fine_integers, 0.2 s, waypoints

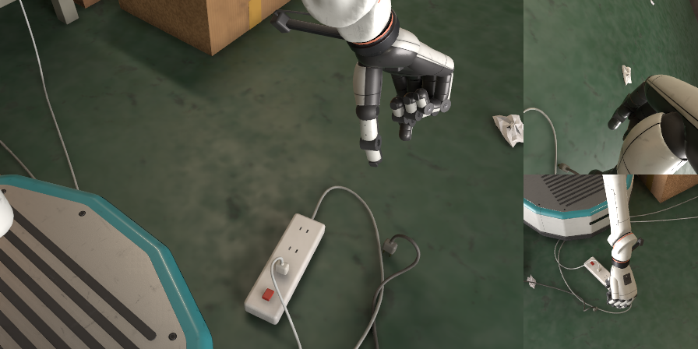R 676 -168 210, -21 -33 -92, 98 -5 -20, 46, tips 22 18 177, 22 110 178, 9 62 106, -14 57 94, -30 56 84. Camera 135 -360 774, 49 41 -77, 63 -77 -1
67551,-16840,20983,21367,20956,-5872,4605,2160,1823,17660,2184,10951,17827,854,6166,10576,-1449,5745,9385,-3040,5554,8446

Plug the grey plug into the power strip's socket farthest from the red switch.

65787,-17448,17388,20366,20150,-6568,3187,2160,2823,17659,2184,9751,17827,853,6165,10565,-1463,5755,9389,-2995,5554,8418
